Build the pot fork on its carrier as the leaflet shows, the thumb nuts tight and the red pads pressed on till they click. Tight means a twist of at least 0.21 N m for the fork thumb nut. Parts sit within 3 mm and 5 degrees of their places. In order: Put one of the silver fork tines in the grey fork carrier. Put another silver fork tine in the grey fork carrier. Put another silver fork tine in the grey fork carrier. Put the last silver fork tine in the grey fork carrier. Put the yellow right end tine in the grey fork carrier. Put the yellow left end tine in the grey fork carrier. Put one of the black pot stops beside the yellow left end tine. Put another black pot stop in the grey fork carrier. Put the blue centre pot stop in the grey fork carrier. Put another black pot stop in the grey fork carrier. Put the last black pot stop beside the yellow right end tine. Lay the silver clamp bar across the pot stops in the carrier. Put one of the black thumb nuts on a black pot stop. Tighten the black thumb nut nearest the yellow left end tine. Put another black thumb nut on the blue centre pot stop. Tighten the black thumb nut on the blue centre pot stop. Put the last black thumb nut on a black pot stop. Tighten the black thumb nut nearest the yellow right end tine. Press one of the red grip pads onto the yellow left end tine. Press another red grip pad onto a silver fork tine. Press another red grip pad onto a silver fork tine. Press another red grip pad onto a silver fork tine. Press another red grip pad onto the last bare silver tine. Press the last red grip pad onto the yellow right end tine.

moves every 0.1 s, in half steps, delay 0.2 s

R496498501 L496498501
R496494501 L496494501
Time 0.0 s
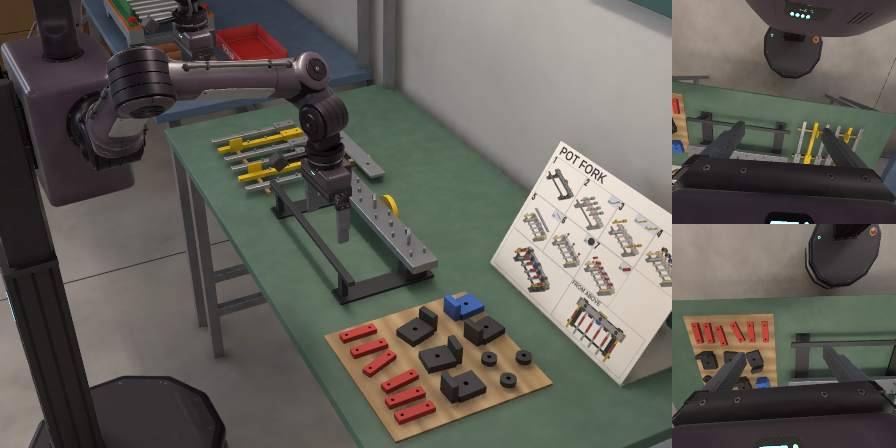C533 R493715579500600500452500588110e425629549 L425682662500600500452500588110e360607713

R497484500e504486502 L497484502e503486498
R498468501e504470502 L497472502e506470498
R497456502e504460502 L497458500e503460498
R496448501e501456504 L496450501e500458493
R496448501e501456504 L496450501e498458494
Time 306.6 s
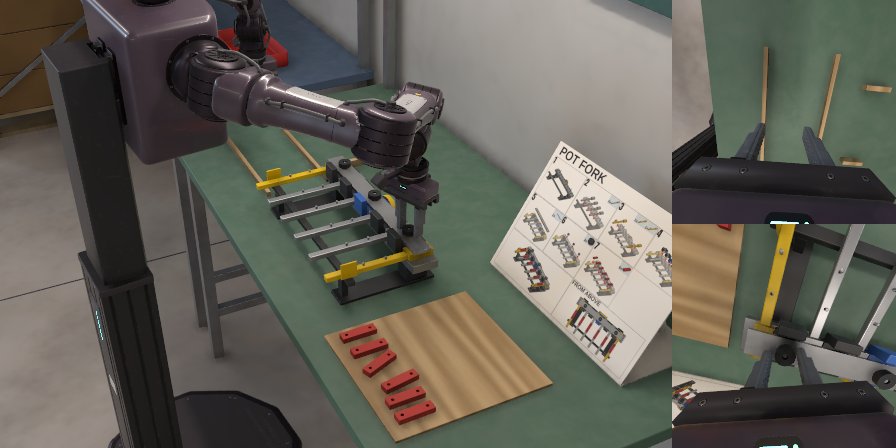C533 R534746622500600500421500561036e518653554 L444737752500600500590500543054e375640753

R498500497500404500500
R499500498500394500500
R499500498500392500500
R499498498500392500500e505484511
R499498498500392500500
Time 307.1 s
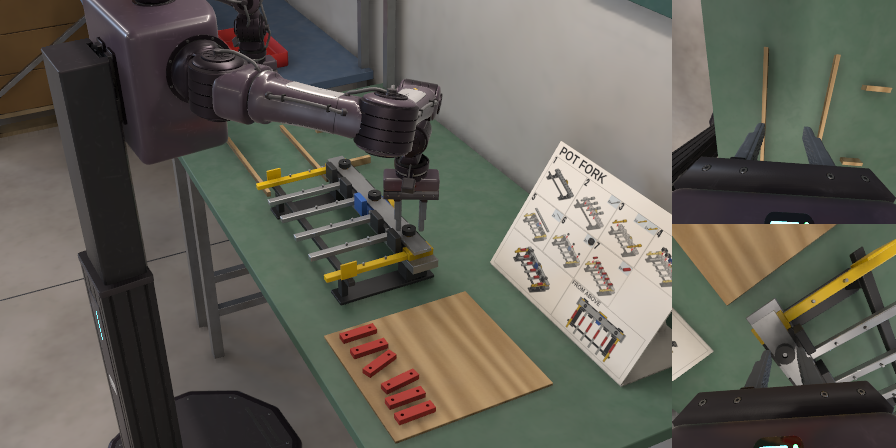C533 R534745622500600500401500484036e518651555 L444737752500600500590500543054e375640753

R497498500502392499500
R498500497502392499500
R499498496500392500500e504486509
R499498498500392500500
R500498500500392500500
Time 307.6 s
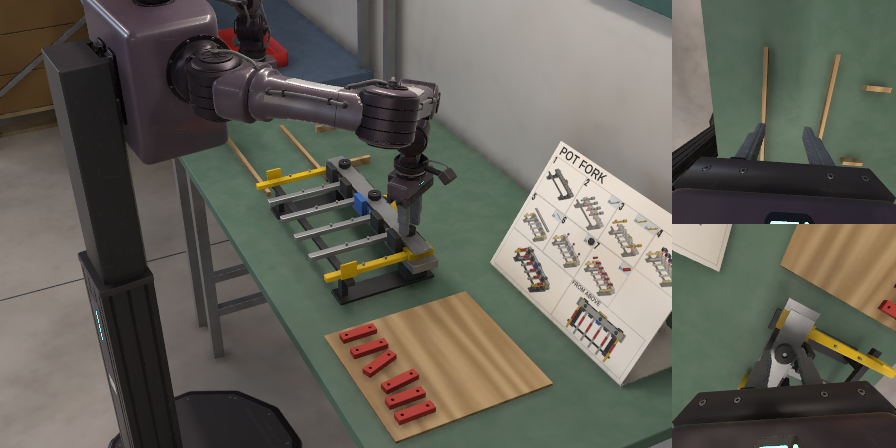C533 R534745622500600500463500407036e519647556 L444737752500600500590500543054e375640753

R498500497500392500500
R499498498500392500500
R499498498500392500500
R497500500501392502500
R496500498501392502500
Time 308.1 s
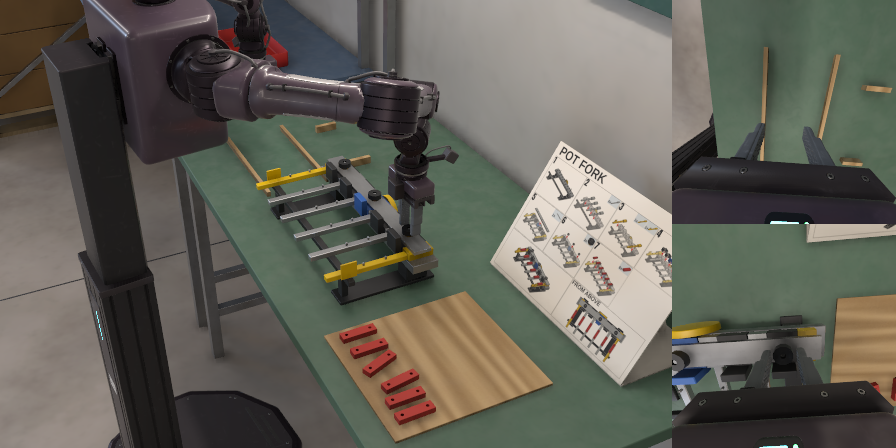C533 R534745622500600499569500428036e519644557 L444737752500600500590500543054e375640753

R499498498502392499500e502484506
R499498498500392500500
R499498498500392500500
R499500498500392500500
R499498498501392502500e502482513
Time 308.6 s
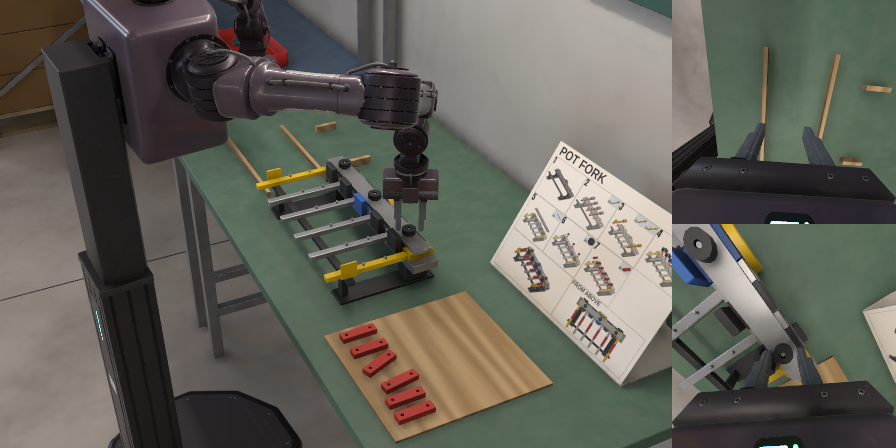C533 R534745622500600500597500523036e519641559 L444737752500600500590500543054e375640753

R498498497501392502500
R498498497500402500500
R498500497500420500500
R499500498500446500500
R500498500500476500500
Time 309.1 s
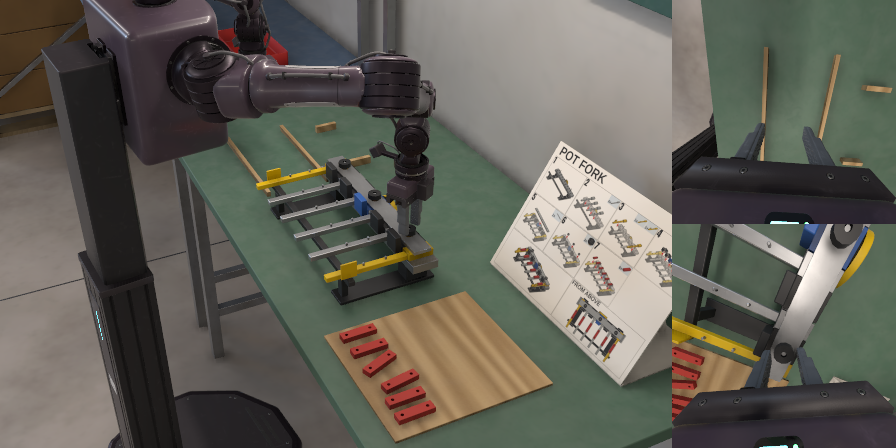C533 R534745622500600500539500592036e520637560 L444737752500600500590500543054e375640753

R499498498
hold
hold
R498506497
R499514498
R499514498
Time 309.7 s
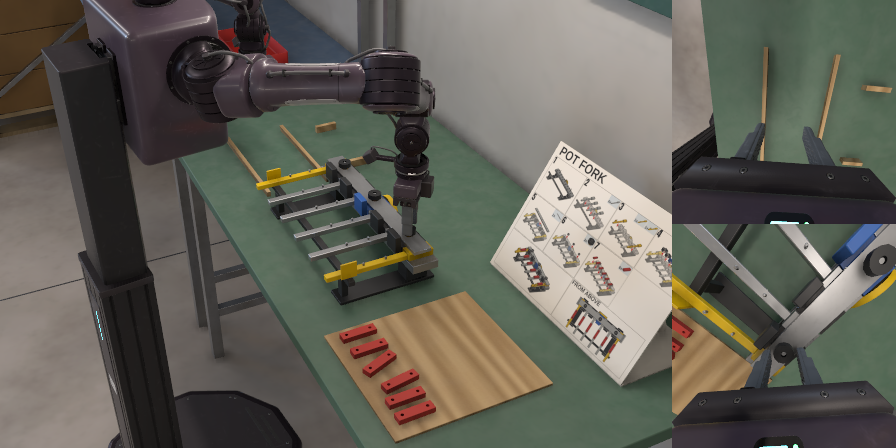C533 R534745622500600500529501596036e520637561 L444737752500600500590500543054e375640753

R499508498
hold
hold
R498500497502500499464
hold
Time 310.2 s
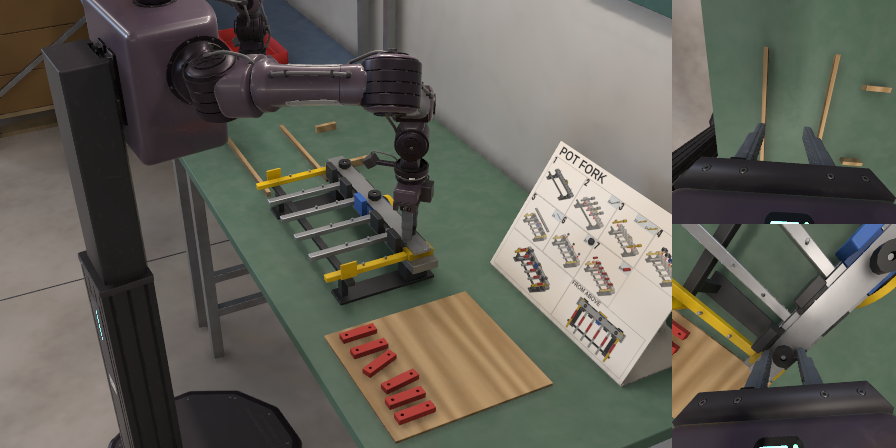C533 R534748622500600499529501596036e520638562 L444737752500600500590500543054e375640753

hold
hold
hold
R499498498
R499498498500504500500
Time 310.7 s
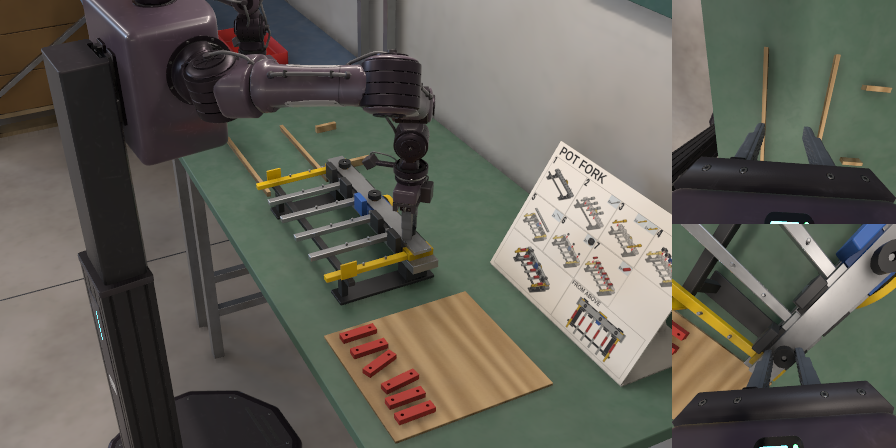C533 R534748622500600500529500596027e520638561 L444737752500600500590500543054e375640753

R499498498500524500500
R499498498500548500500
R499498498500574500500e502506506
R499498498500592500500e500522497
R499498498500600500500
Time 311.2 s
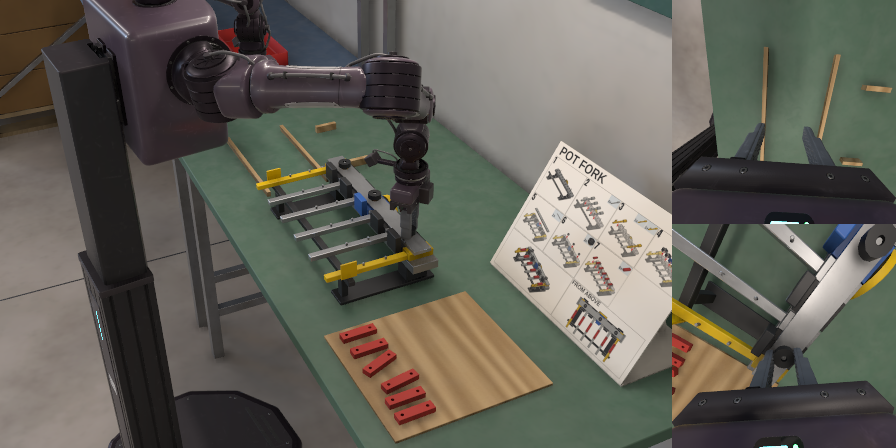C533 R534748622500600500553500585027e520639561 L444737752500600500590500543054e375640753

R499498498500604500500
R500498500500604500500
R500498500500604500500
R502498499500604500500
R502498499500604500500
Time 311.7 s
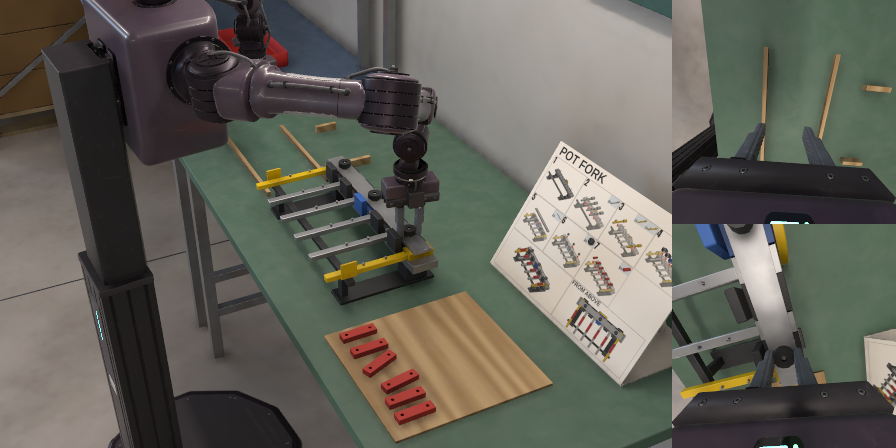C533 R534748622500600500600500505027e519645558 L444737752500600500590500543054e375640753

R502498499500604500500e500510500
R502498499500604500500e502500506 Le508496501
R502498499500604500500
R502498499500604500500
R502498499500604500500
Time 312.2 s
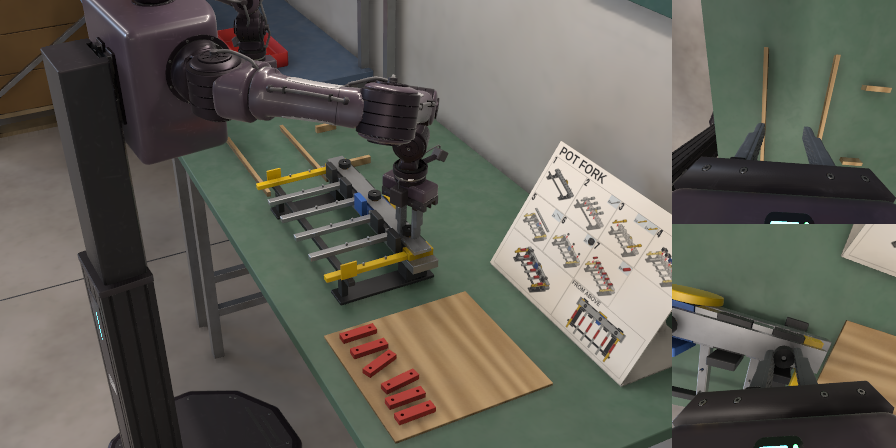C533 R534748622500600500550500413027e519648557 L444737752500600500590500543054e375640753

R503496498500604500500
R503496498500606500500e500504500
R503496498500606500500
R503496498500604500500
R502496496500604500500
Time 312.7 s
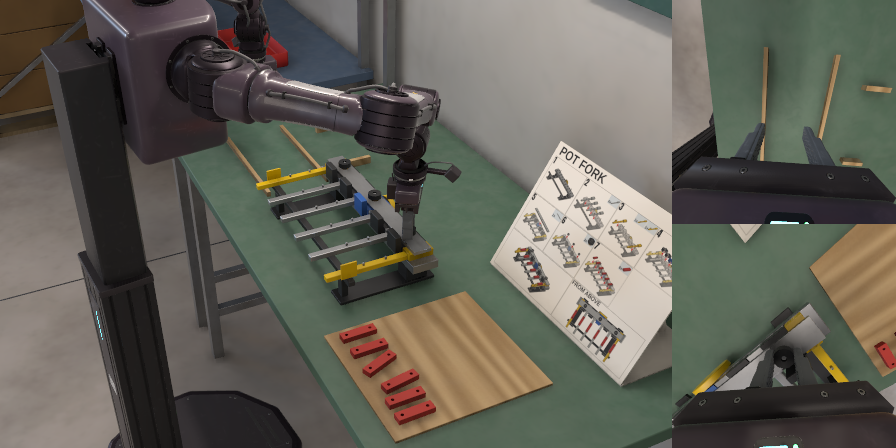C533 R534748622500600500463500407027e518651556 L443737752500600500590500543054e375640753

R502496496500604500500
R502496496500604500500
R502496496498604501500e502504506
R502496496498602501500
R502496496498592501500
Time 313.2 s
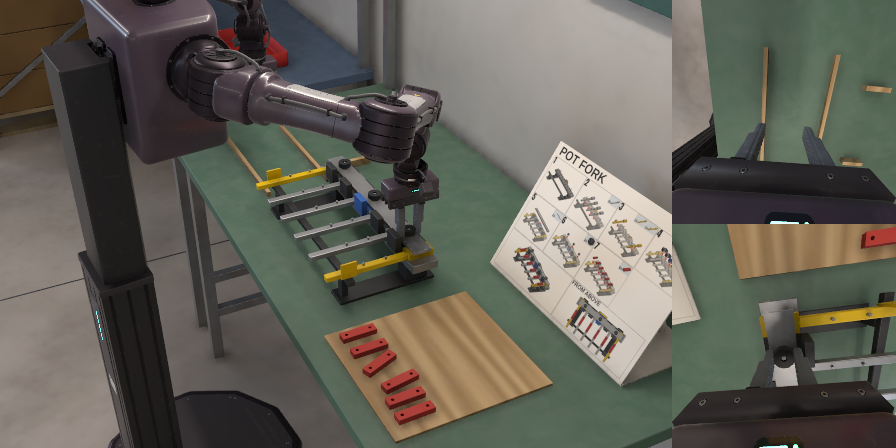C533 R534748622500600500402500480027e518654555 L444737752500600500590500543054e375640753

R500496497498582501500
R500496497500570500500
R500496497500560500500
R500496497500550500500
R500496497500538500500
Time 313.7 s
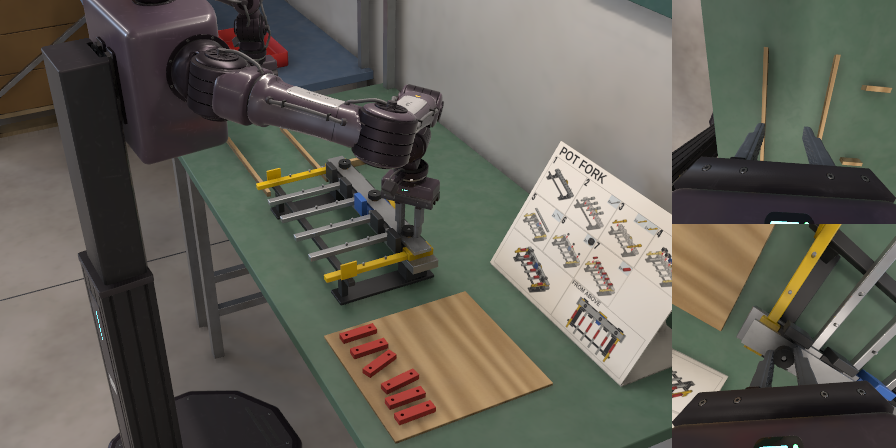C533 R534748622500600500416500554027e517656554 L444737752500600500590500543054e375640753

R500496497500522500500
hold
hold
R500496497499504498510
R500496497499504498507
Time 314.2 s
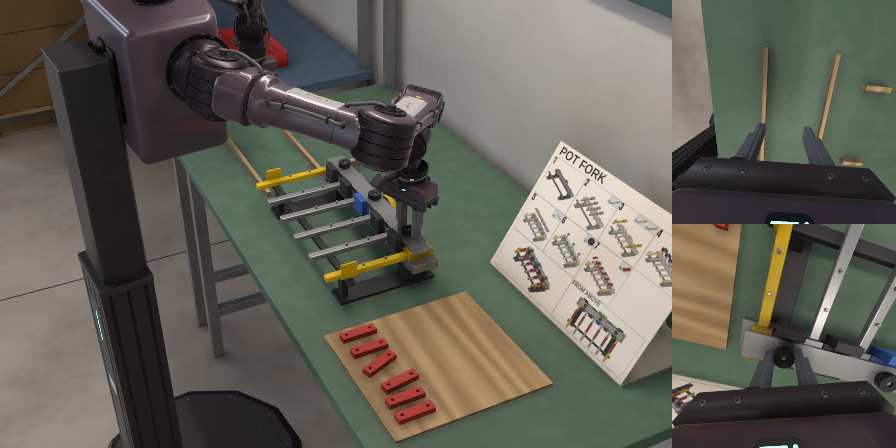C533 R534748622499600500429499571028e517657554 L444737752500600500590500543054e375640753

hold
hold
R498500497500500500500
hold
hold
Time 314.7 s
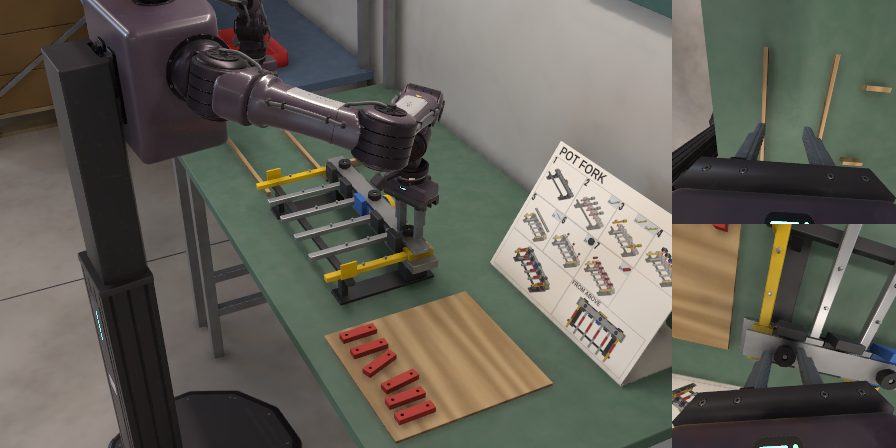C533 R534748622500600500430500572035e517657554 L444737752500600500590500543054e375640753

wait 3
R499490498e504484502
R498480497502500499505e504478502
R495472489502502499500e500474493
R486472478500504500500e494476482
R476480456500508500500e483486463
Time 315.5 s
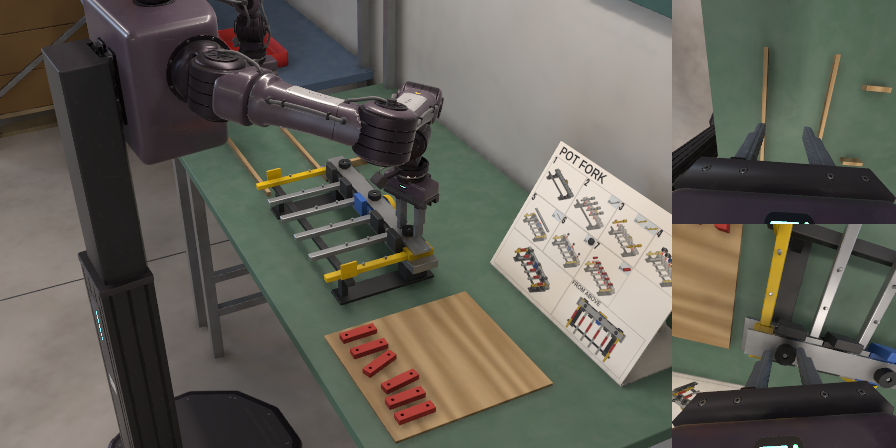C533 R534745622500600500430500572035e517653553 L444737752500600500590500543054e375640753

R464494430501512502500e467492437
R457500413501514502500
R451500405500518500500
R450500403500518500500
R448502404500518500500
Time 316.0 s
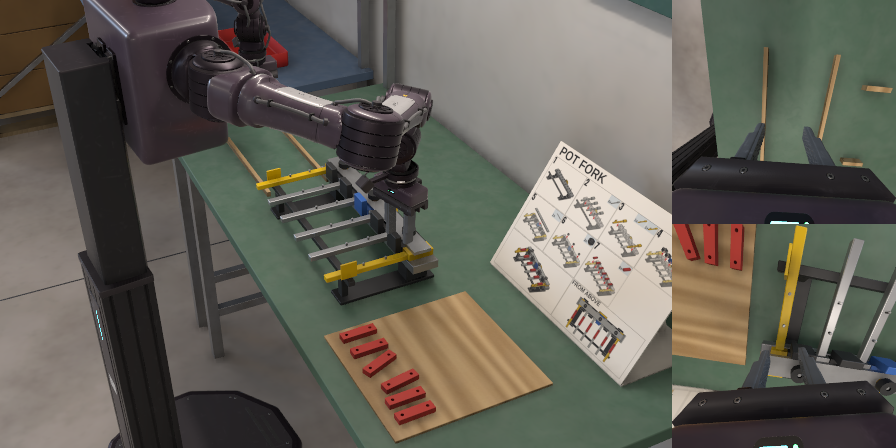C533 R526742605500600500438500579040e506650534 L444737752500600500590500543054e375640753

R448510404500518500500
R451522405500516500500
R454544412498514501500
R461564425498514501500
R471570447500510500500
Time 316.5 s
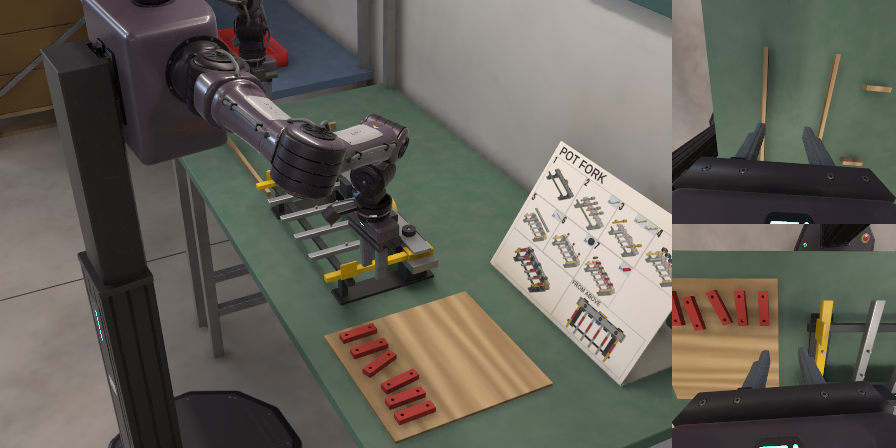C533 R511748576500600500453500588040e483646516 L443737752500600500590500543054e375640753

R483566470500506500500
R492548486
R496528495
hold
R497500500
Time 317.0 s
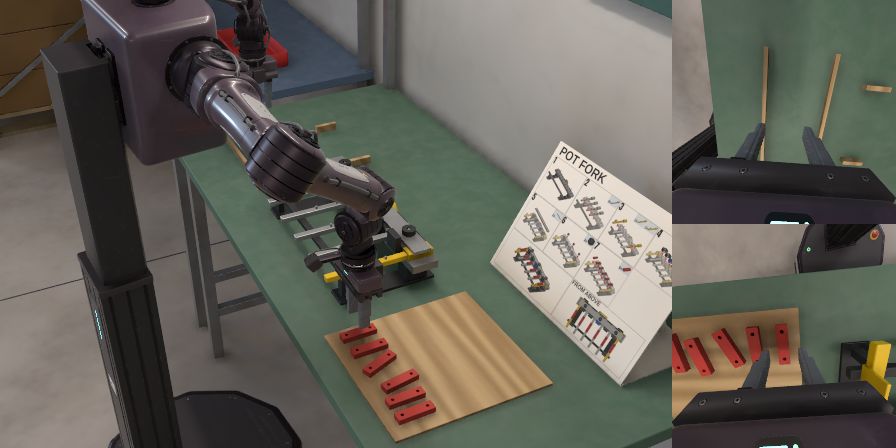C533 R507763568500600500458500591040e482646516 L444737752500600500590500543054e376640753

hold
R498500501
hold
hold
R499504498
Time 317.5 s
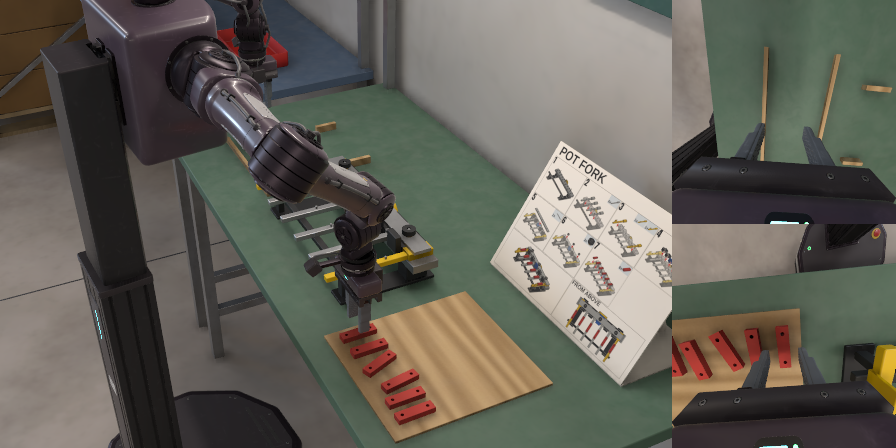C533 R507764568500600500458500591040e482646516 L444737752500600500590500543054e376640753

R499512498
R499524498
R499532498
R498528501
R497516500
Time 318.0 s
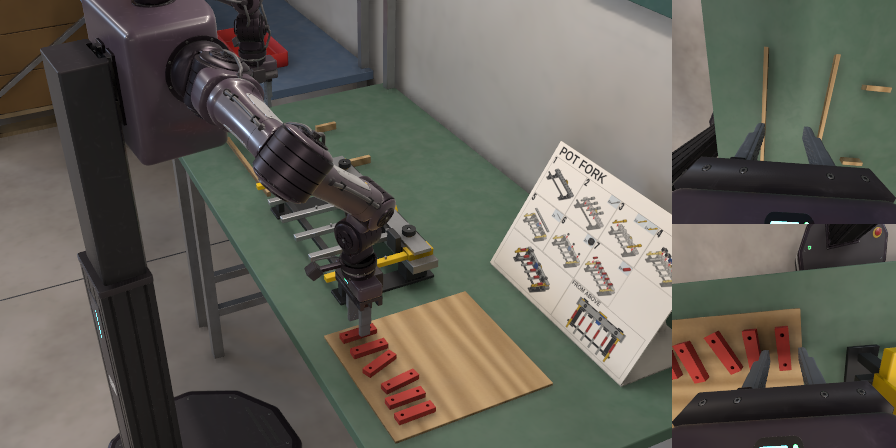C533 R507769568500600500458500591040e486648518 L444737752500600500590500543054e376640753

R497506500
hold
hold
R499498498502500499460
hold
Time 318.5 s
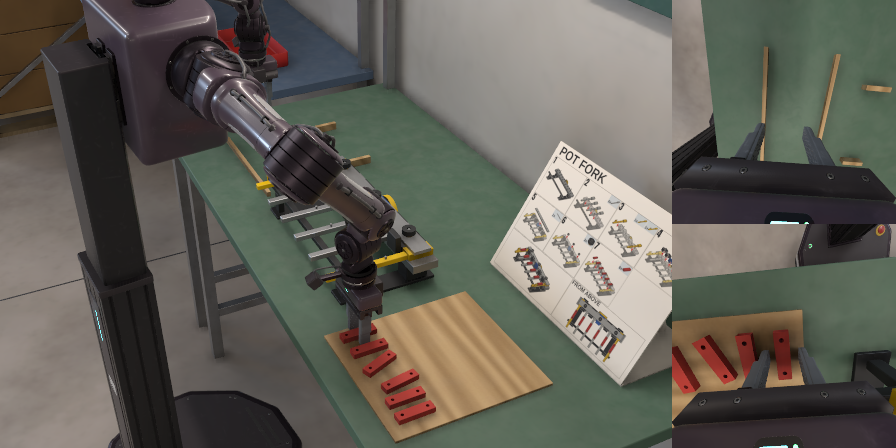C533 R507771568500600500458500591040e487649518 L444737752500600500590500543054e376640753

hold
hold
hold
hold
hold
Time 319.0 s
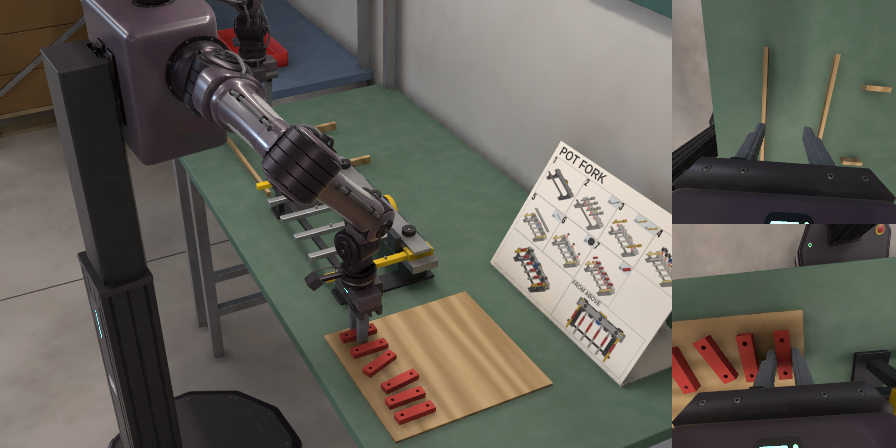C533 R507771568500600501458499591019e487648518 L444737752500600500590500543054e376640753

hold
R497494500
R497484500
R498460501500498500500
R497438510500494500500
R490418527500480500500
R484404546498466501500
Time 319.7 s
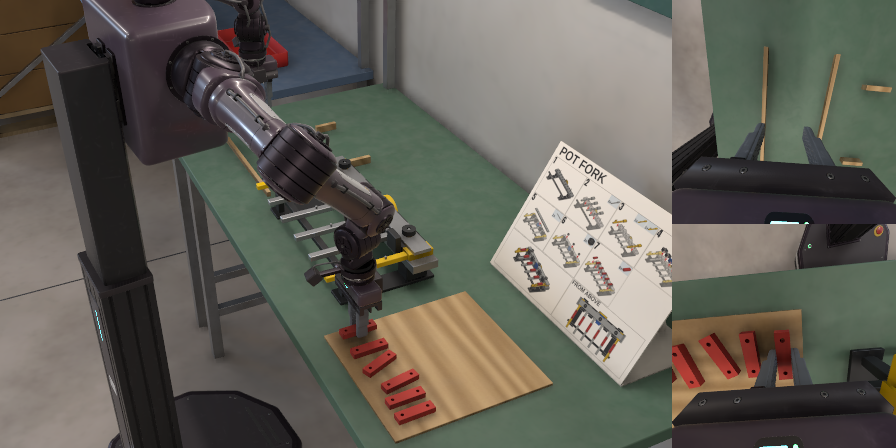C533 R507765569500600501457499590019e482646516 L444737752500600500590500543054e376640753

R479412570497448500500
R474430590497434500500
R472458602498428501500
R470480605498424501500e611526582
R470492605498424501500
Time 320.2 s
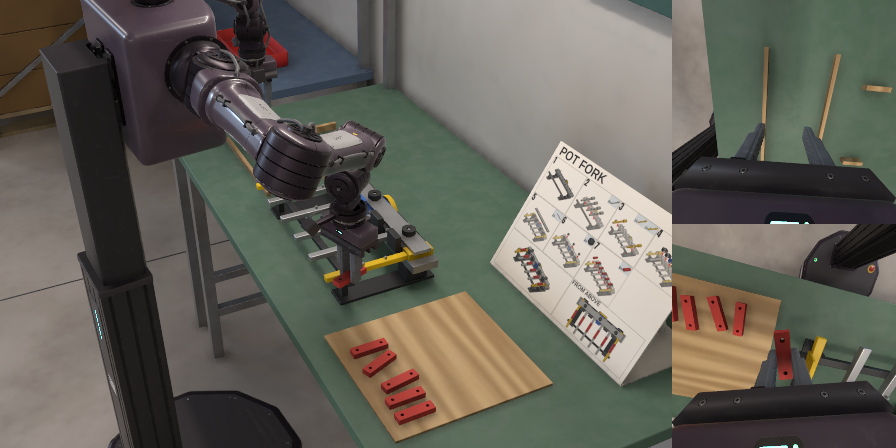C533 R502743587501600500422501562019e491649521 L443737752500600500590500543054e376640753

R471496603500424500500
R466500603501424502500e589502626
R466500603503424500500e577472644
R471498603502426499500e561462649
R471498603500426500500e540464651
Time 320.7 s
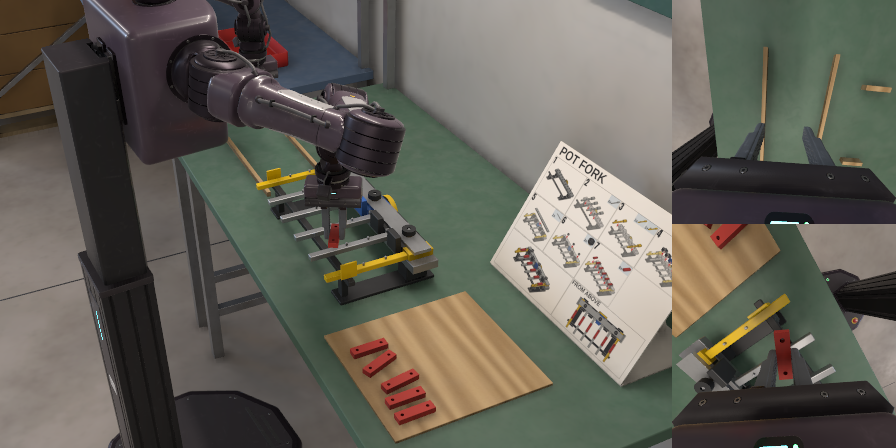C533 R493742619500600500401500486019e518650555 L444737752500600500590500543054e375640753

R471500603501424502500e521472642
R469500601501424502500
R469498601501424502500
R469500601500426500500
R471498603502426499500
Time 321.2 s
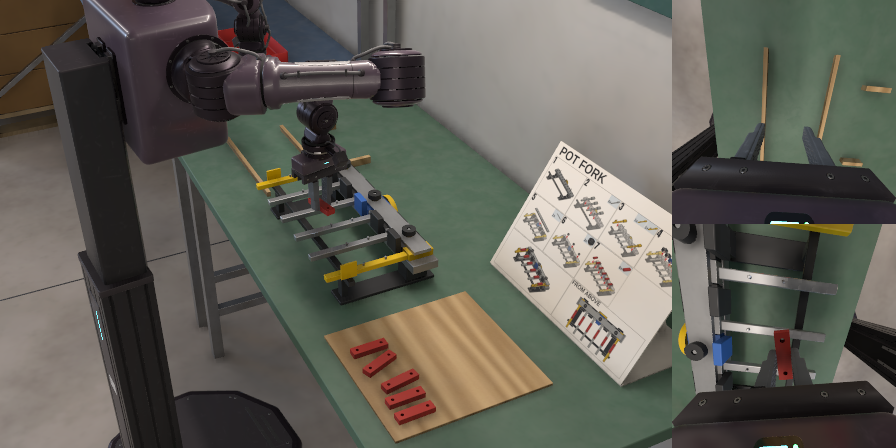C533 R485742648500600499435499424019e523644593 L444737752500600500590500543054e375640753

R471498600503424500500e465490605
R471498600503424500500e460484595
R471500600501426502500e452488594
R473498596500428500500
R474500588503434500500
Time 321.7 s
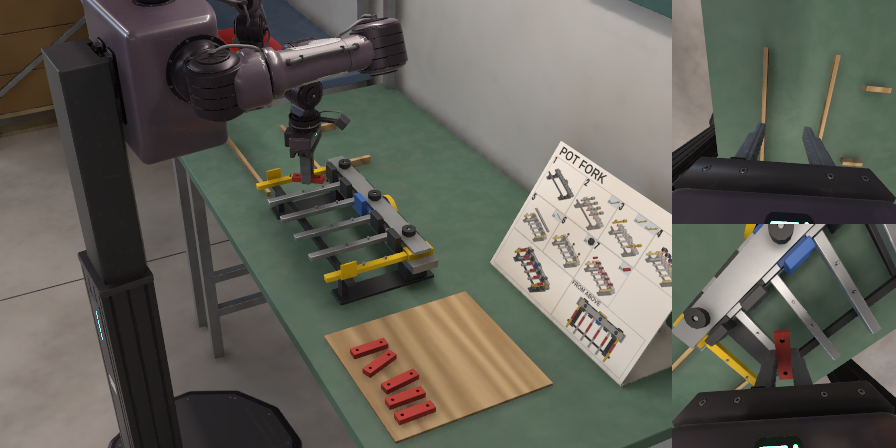C533 R478742674500600499495499400019e513641621 L443737752500600500590500543054e375640753

R480512564503450500500
R488520541502468499500e468520538
R496530518502484499500
R500532503501494502500
R500520497
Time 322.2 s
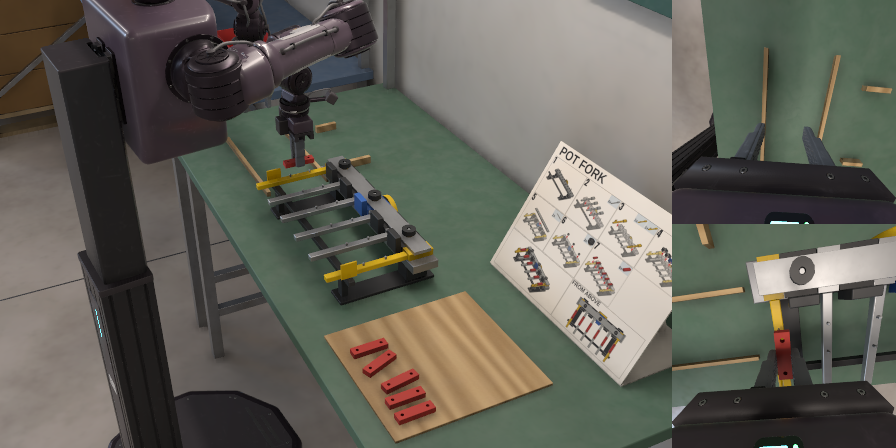C533 R472746693500600499541499409019e503644635 L443737752500600500590500543054e375641753

R498508497502500499500
hold
hold
R500498497
hold
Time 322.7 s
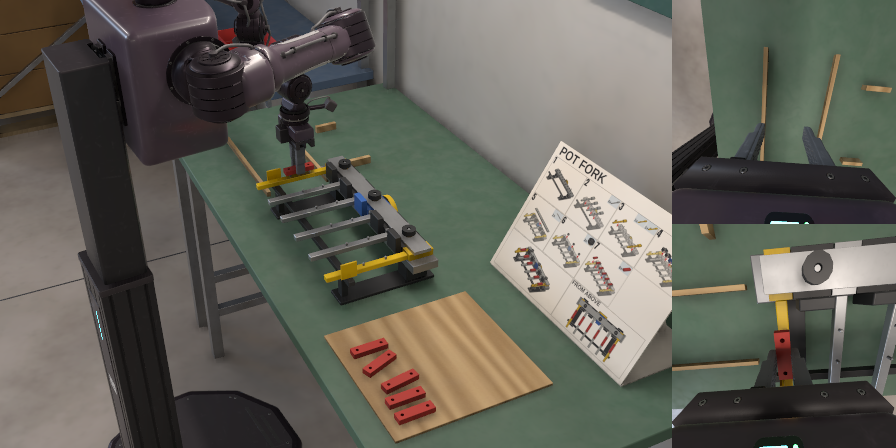C533 R472750693500600500543500410019e502645635 L443737752500600500590500543054e375641753

hold
hold
hold
R499498496
hold
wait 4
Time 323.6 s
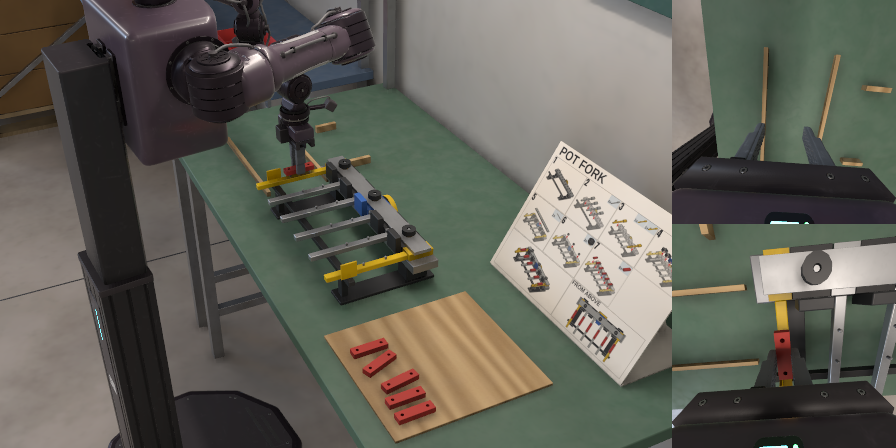C533 R473750693500600500543500410019e503645635 L443737752500600500590500543054e375641753

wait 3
R500498497
R502500496
R502502496
R500506497
R500514497
R499520496
R498518497
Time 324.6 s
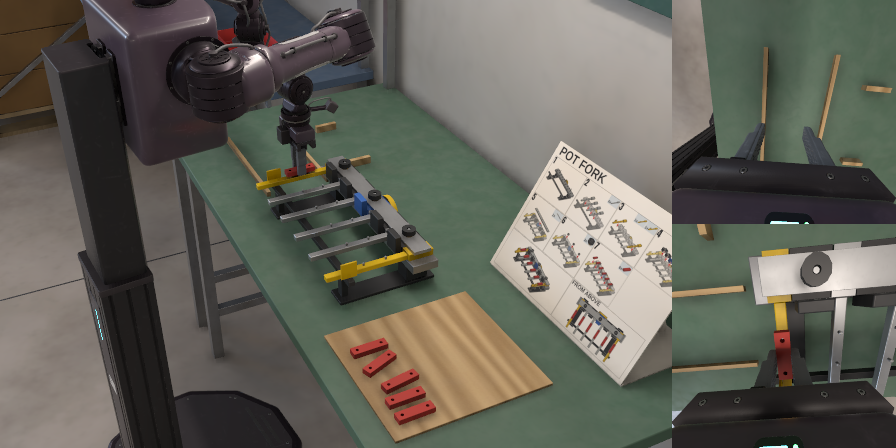C533 R473752693500600500543500410019e502646635 L443737752500600500590500543054e375641753

R499520498
R500522497
hold
hold
R500514497
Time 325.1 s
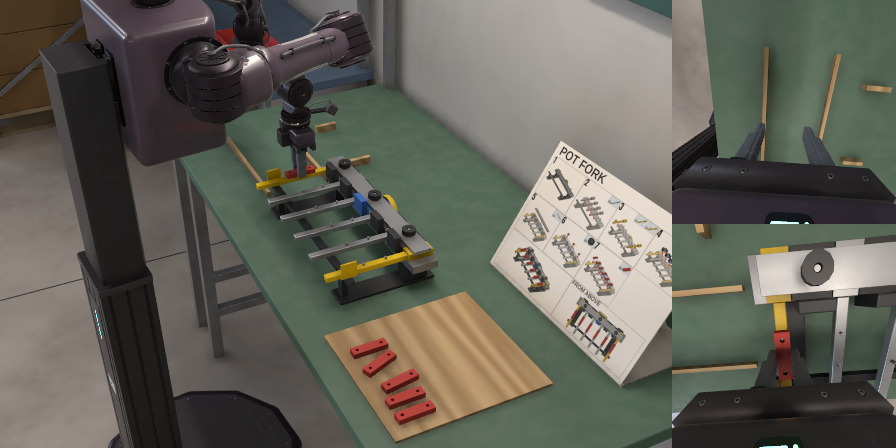C533 R473752693500600500543500410019e502647635 L443737752500600500590500543054e376640753

R500508497
R500500497
R499496498
R499494498
hold
hold
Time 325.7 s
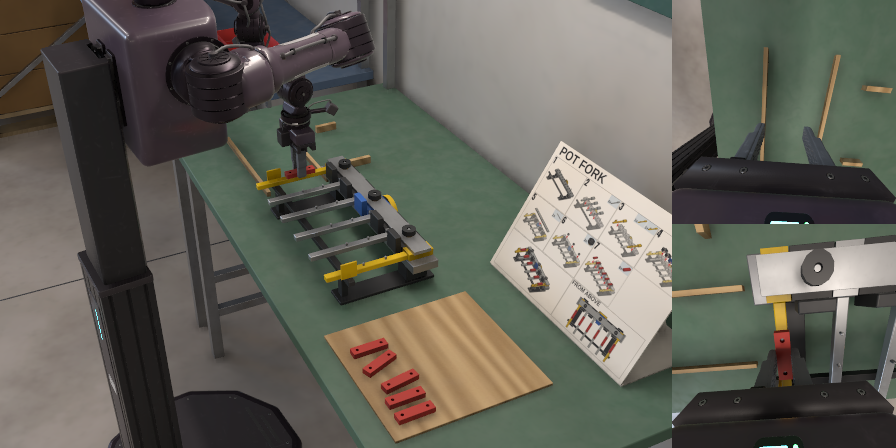C533 R473752693500600500543500410019e503647635 L444737752500600500590500543054e375641753

hold
R499502498
R499510498500500500519
hold
hold
hold
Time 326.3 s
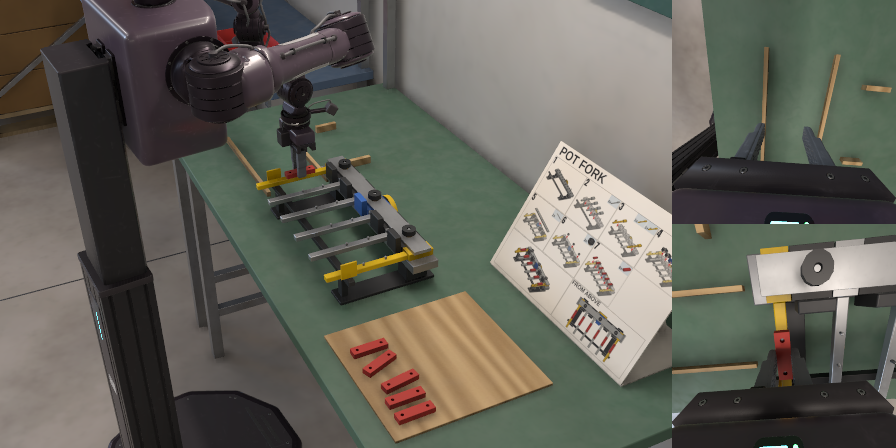C533 R473752693500600500543500410019e502647635 L443737752500600500590500543054e375640753

hold
R499502496
hold
hold
hold
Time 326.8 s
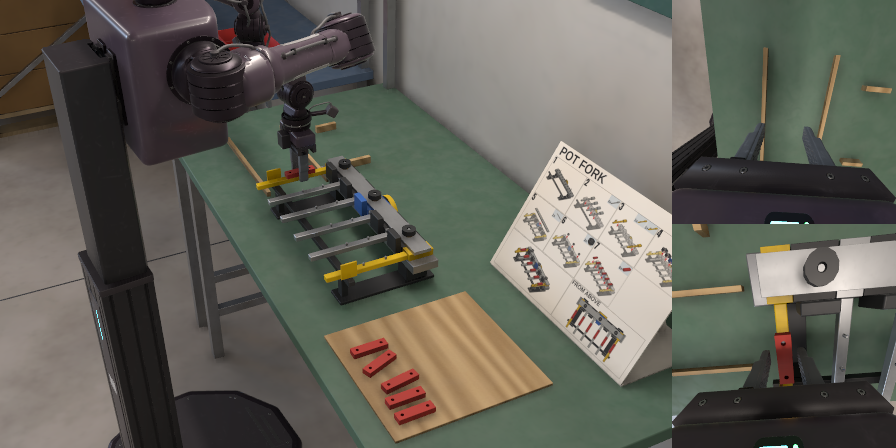C533 R473754693500600500543500410038e502648635 L444737752500600500590500543054e375641753

hold
hold
R499490498
R499478496501500502491
R502462486
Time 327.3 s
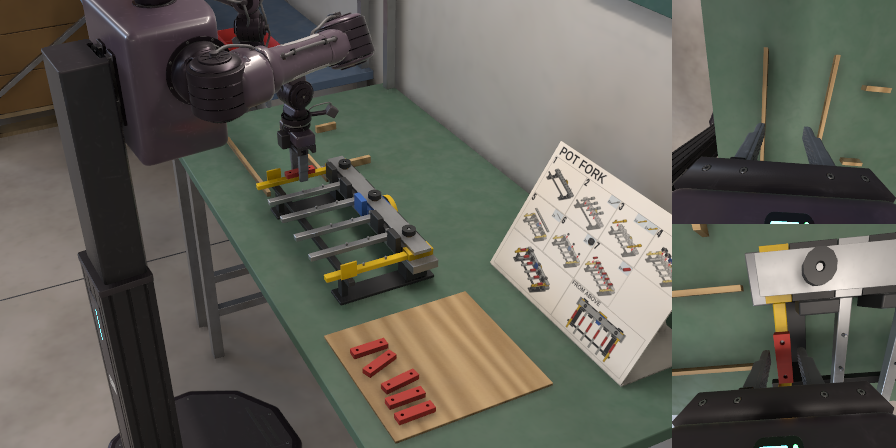C533 R473753693500600500543500410038e502647635 L444737752500600500590500543054e375641753

R506452471
R513462449
R521478426
R526490407e544480434
R527498397
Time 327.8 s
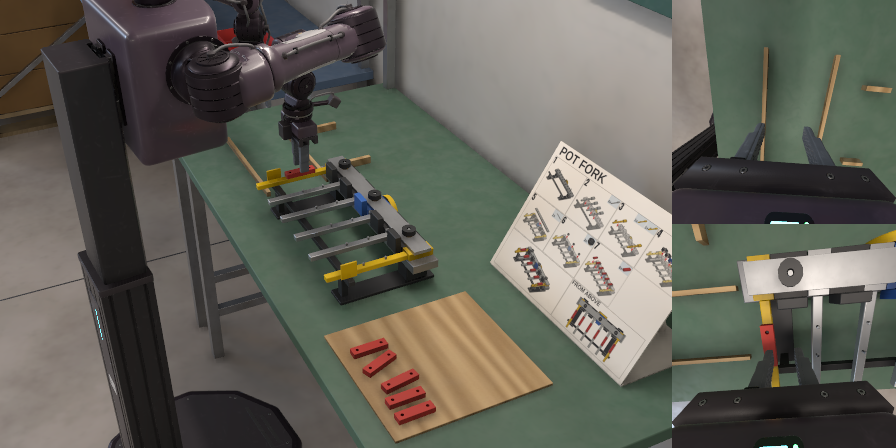C533 R476744683500600500543501410029e510641625 L443737752500600500590500543054e375641753

R527500394
R527500394
R529500393
R528500396e521488406
R530500395e513486402
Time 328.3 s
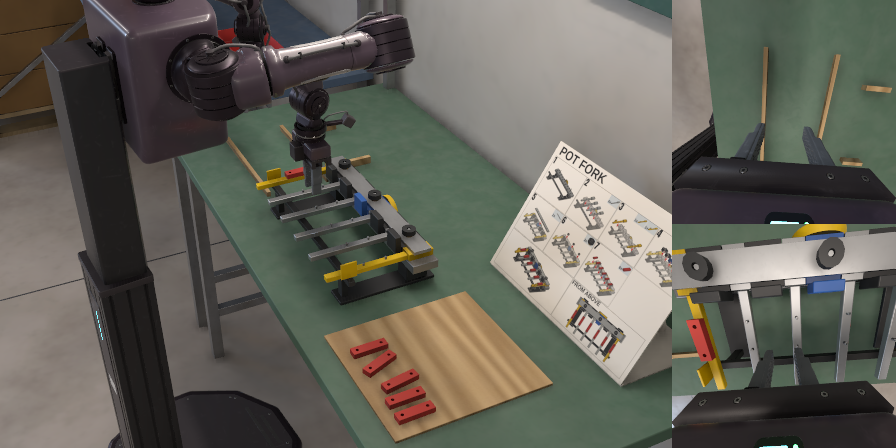C533 R484744654500600501543501410029e521638601 L444737752500600500590500543054e375640753

R529500393
R528498396e499506380
R528500396e487522366
R529500393e469534355
R529500393e451538353
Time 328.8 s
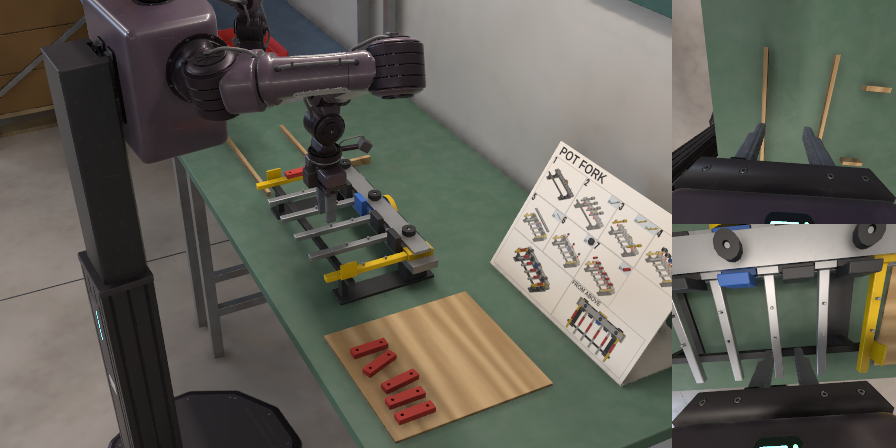C533 R493744626500600501543501410029e522638568 L444737752500600500590500543054e375640753

R529500393e431530357
R529500393
R527500394
R527500397
R528500396
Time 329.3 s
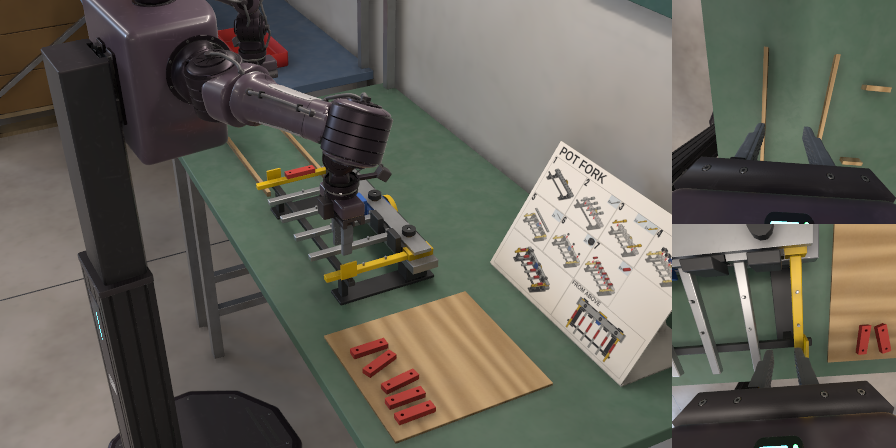C533 R502744594499600501543501410029e500646528 L444737752500600500590500543054e375640753

R530504395e397512439
R528514396
R527528397498502501500
R526548412
R518566430499500498500
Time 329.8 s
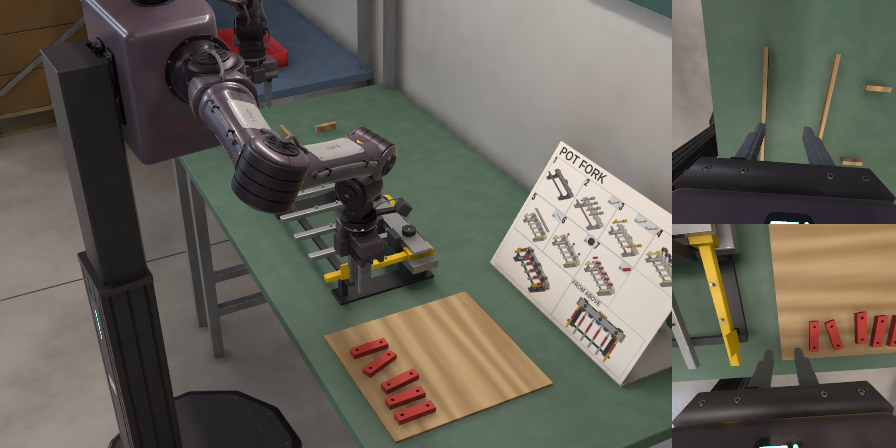C533 R509747568499600500542501409029e472649512 L443737752500600500590500543054e376640753

R512568455
R505558476
R500536493
R497516500
R497506500
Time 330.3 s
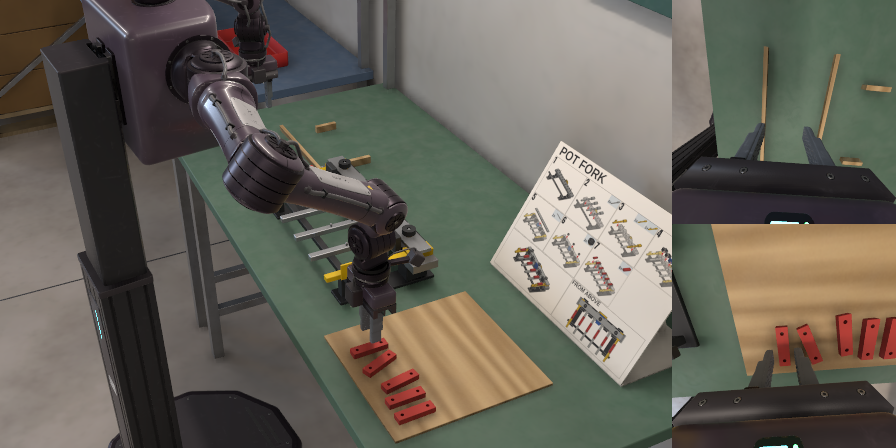C533 R513763557499600500542500409029e474648512 L444737752500600500590500543054e376640753

hold
hold
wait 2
R498498501
R497498502
R497498502
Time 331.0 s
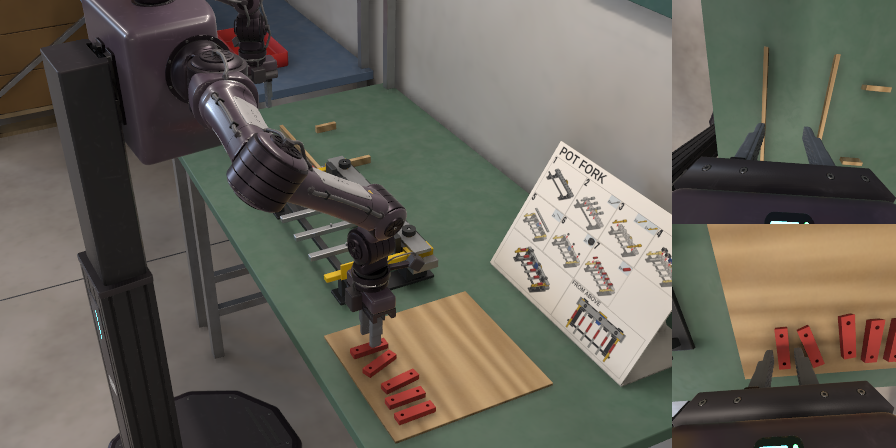C533 R513764557499600500542500409029e475648512 L444737752500600500590500543054e376640753

hold
hold
R497506500
R494514499
R494524499e526496508
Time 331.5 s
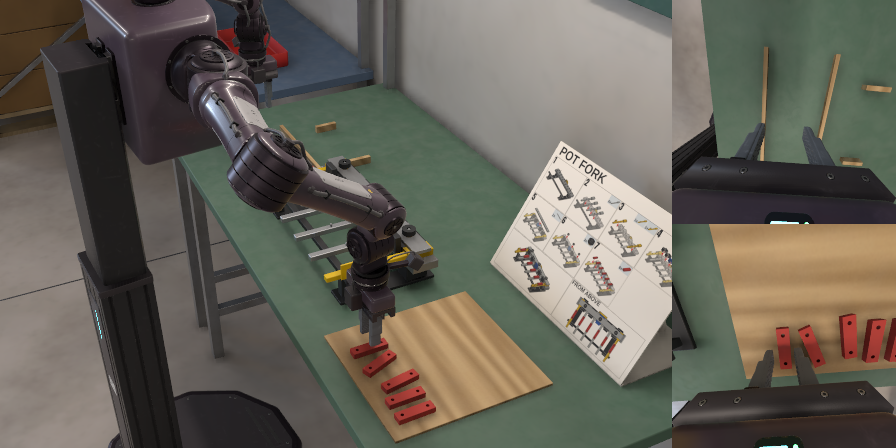C533 R512764557499600500542500409029e475648513 L444737752500600500590500543054e376640753

R494532499502498499500e529496513
R494528499e525500511
R499516498
hold
R497500500
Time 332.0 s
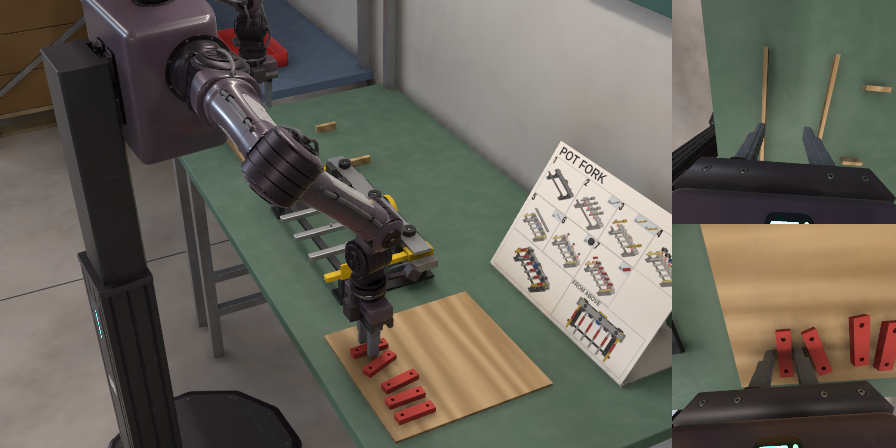C533 R511771557500600500543500410029e481647515 L444737752500600500590500543054e376640753

R497498500499500498471
R497498500
hold
hold
hold
